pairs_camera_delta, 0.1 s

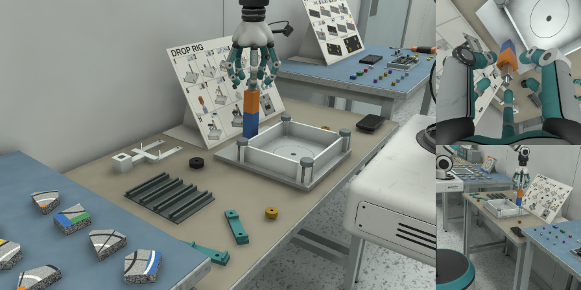R 91 -178 1023, 2 90 44, -60 36 -72, 66, tips 0 -41 147, 39 -12 147, 24 33 147, -24 33 147, -39 -13 146. Base. Camera 471, 0 -91 -42

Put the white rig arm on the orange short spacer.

position x=+0 y=-27 z=-12 rotation rx=-0.1 ry=+0.0 rz=-0.1 grip=+1 thumb thumb_x=+0 thumb_y=+1 thumb_z=-1 index index_x=+0 index_y=+0 index_z=+0 middle middle_x=+0 middle_y=+0 middle_z=+0 ring ring_x=+0 ring_y=+0 ring_z=+0 little little_x=+0 little_y=+0 little_z=+0 | base forward=+0 left=+0 turn_left=+0.0
